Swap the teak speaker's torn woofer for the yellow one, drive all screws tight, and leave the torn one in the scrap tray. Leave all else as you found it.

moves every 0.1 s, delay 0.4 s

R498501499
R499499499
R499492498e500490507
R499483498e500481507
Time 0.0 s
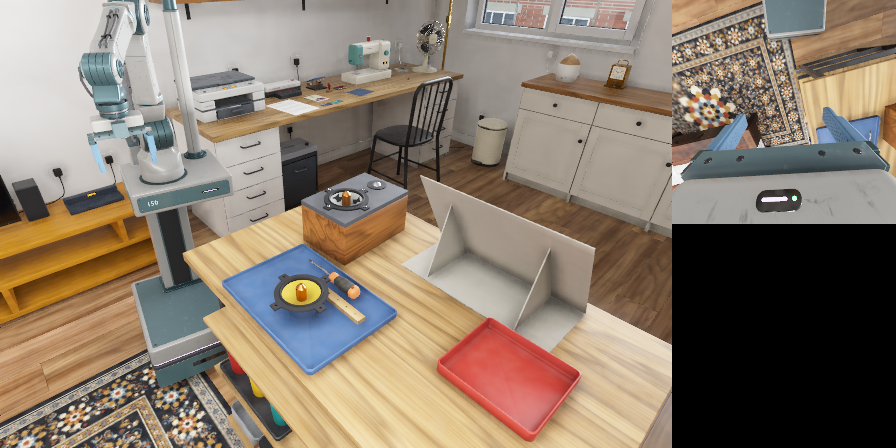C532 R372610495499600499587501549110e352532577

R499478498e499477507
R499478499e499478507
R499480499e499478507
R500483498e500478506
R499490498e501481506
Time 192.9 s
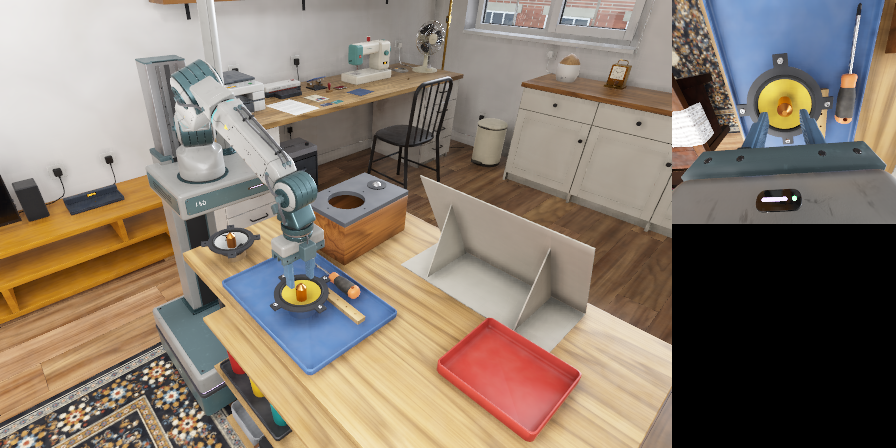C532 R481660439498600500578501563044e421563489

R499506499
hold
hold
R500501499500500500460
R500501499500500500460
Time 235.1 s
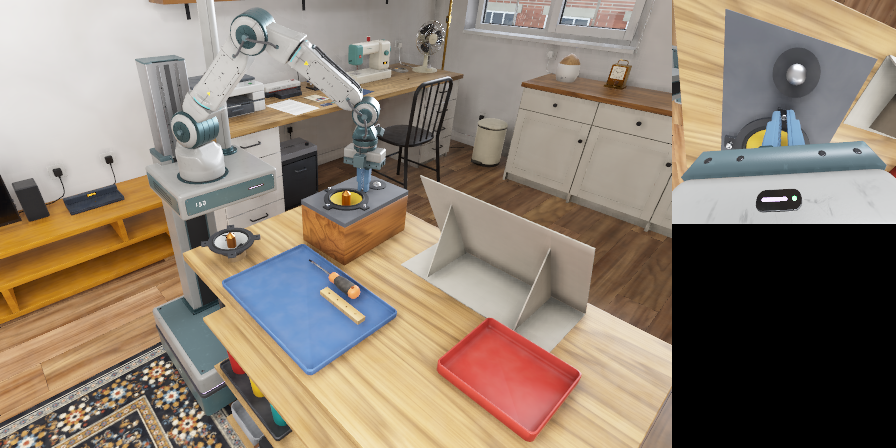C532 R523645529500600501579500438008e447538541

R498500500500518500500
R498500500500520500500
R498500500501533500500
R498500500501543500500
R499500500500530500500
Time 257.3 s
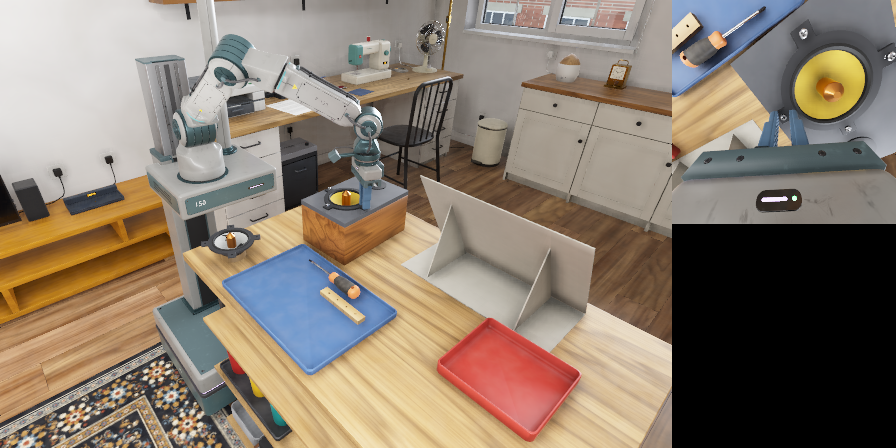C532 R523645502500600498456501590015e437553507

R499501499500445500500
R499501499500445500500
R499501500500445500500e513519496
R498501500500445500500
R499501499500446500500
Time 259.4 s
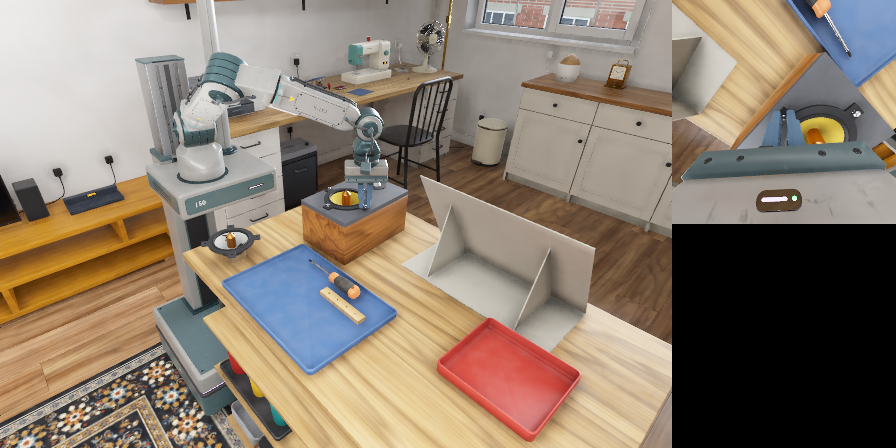C532 R524645503501600499403501523008e435558500

R499501500500554500500e519497519
R499501500500555500500
R499501500501555500500
R499501500501555500500
R499501500500555500500
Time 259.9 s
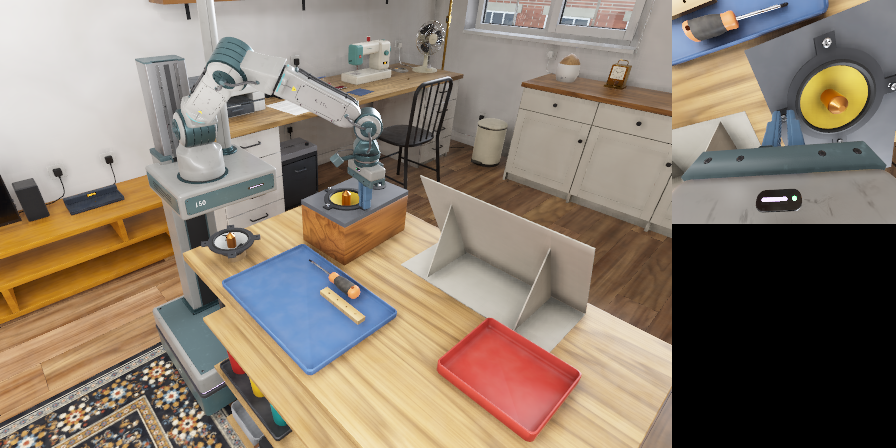C532 R523645502500600499471501596008e438552508

R499501500500554500500
R499500500501554500500e518502518
R499500500501555500500
R499500500500555500500
R499500500500554500500
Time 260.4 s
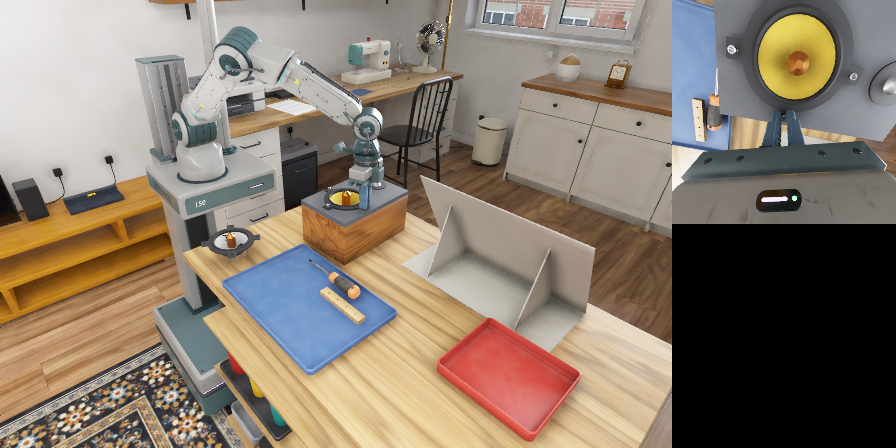C532 R523645503499600499568501573008e441547517

R499500500500554500500
R499500500500555500500e517503519
R499500500500555499500
R499500500500555499500
R499500500501555500500
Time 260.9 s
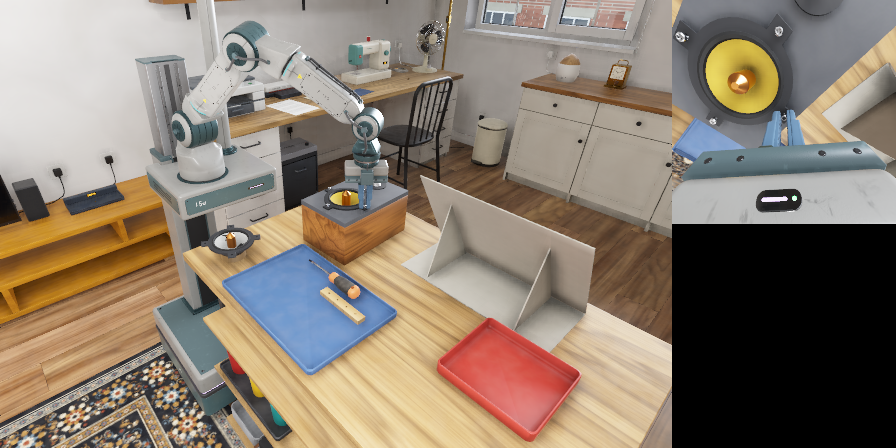C532 R522645503499600501598501478008e445544525

R499500500501554500500
R499500500500554500500
R500500500500551500500
R500500499500532500500e513507512
R500500499500507500506
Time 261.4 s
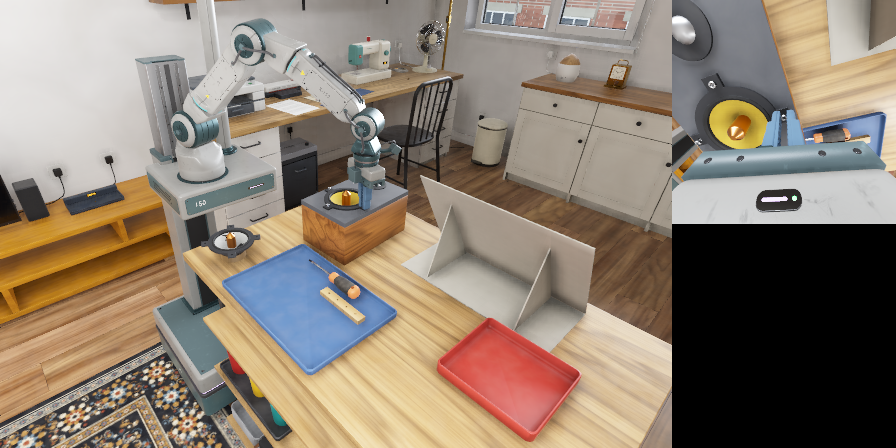C532 R523645504500600502530501405008e449543532

R499500499500478500500
R498501500500456500500
R498502499500446500500
R499501498500445500500
R499501498500445500500
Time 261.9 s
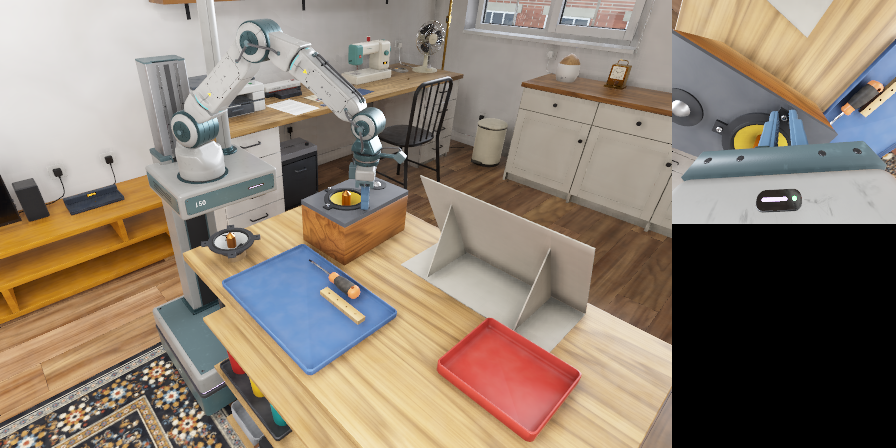C532 R524645504500600501496501400014e450543535

R498501499501445500500e503509488
R498502499501445500500
R499502498500445500500
R499501500500445500500
R499501500500446500500
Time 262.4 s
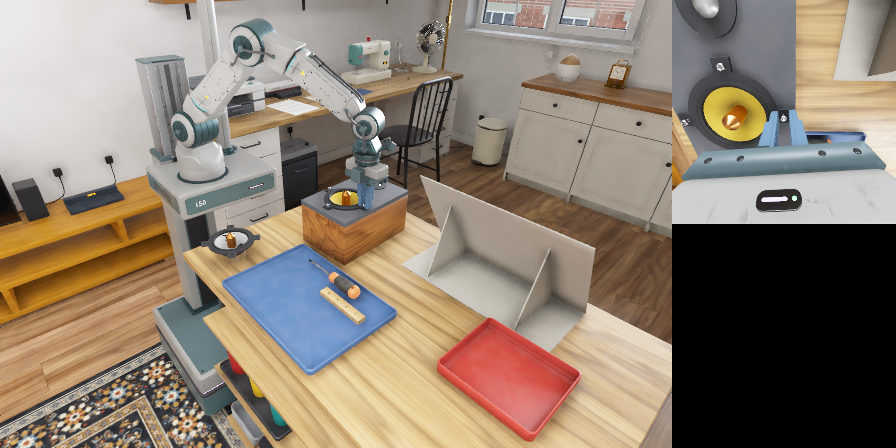C532 R523645504499600501584501446014e446544527

R498501499500446500500e505513489
R498501499501445500500
R498501498501445500500
R499501499500445500500
R499501499500445500500
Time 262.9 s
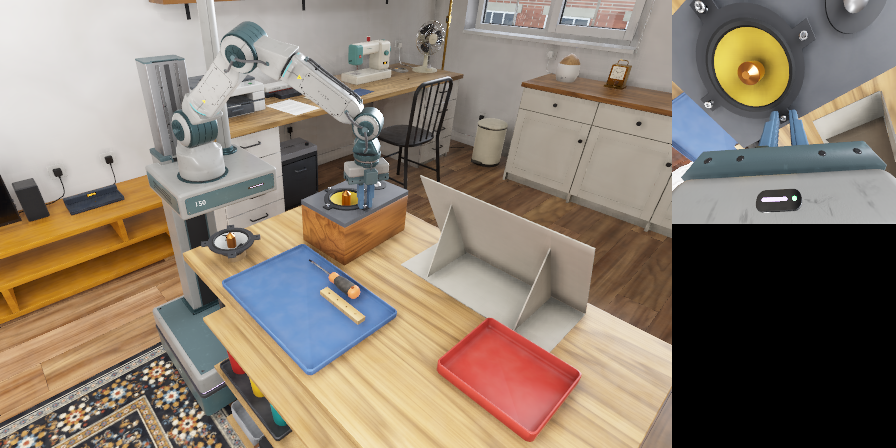C532 R523645503499600499589501545014e442546519

R499500499500446500500
R499501499500446500500e507516490
R499501499500445500500
R499501499500445500500
R499501499500445500500
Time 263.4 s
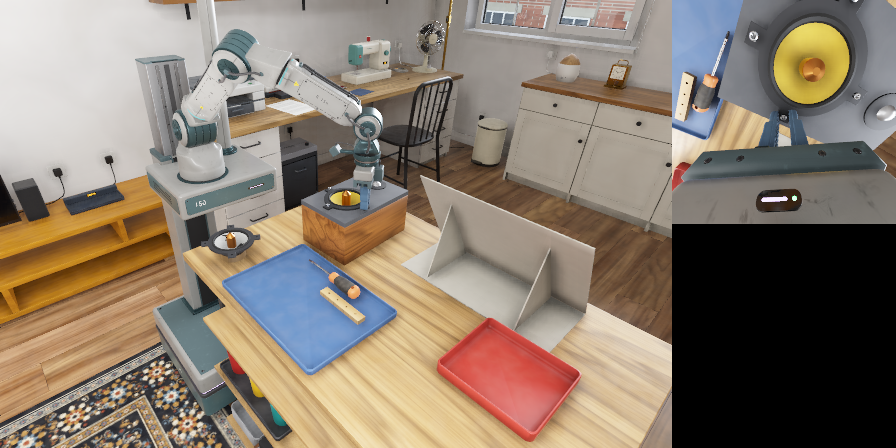C532 R523645502499600499506501600014e439550511

R498501499500445500500e509518491
R499501499500446500500
R498501499500446500500
R499501500500445500500
R499501499500445500500
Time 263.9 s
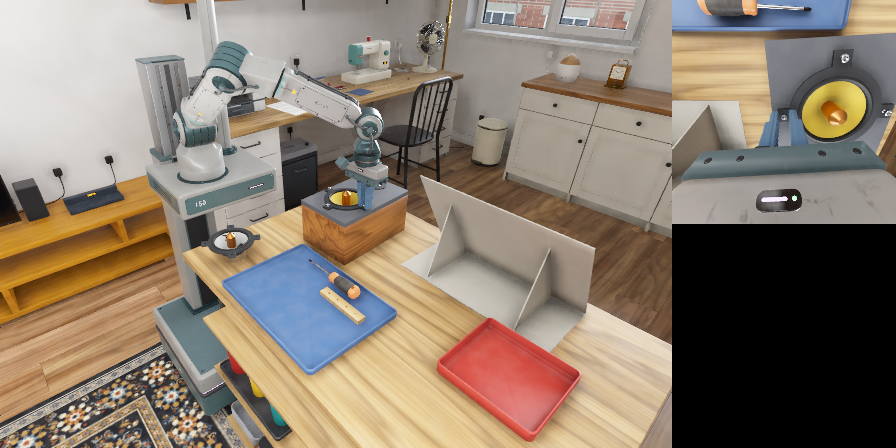C532 R524645503501600499417501555014e436556503

R499502499501445500500e512521494
R499501499501445500500
R498501499500449500500
R498501499500469499500
R499501500500489499500
